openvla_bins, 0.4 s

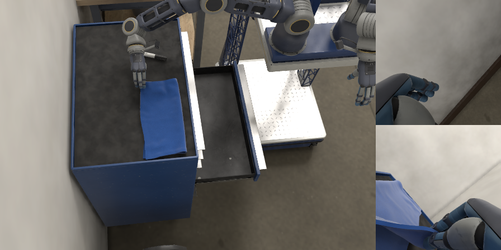R -172 -156 1534, 5 88 46, 12 46 -88, 0, tips 11 34 106, 15 46 106, 4 44 107, -10 38 102. L 543 -114 1304, -3 46 88, -12 -88 46, 81, tips 13 10 103, 18 -89 104, 3 -89 105, -11 -90 102. Camera 1745, 3 -47 -88

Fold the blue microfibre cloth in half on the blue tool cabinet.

128 135 154 128 128 128 0 128 128 128 128 128 128 128 128 128 128 128 128 128 128 128 128 128 128 255 128 128 128 128 128 128 128 128 128 128 128 128
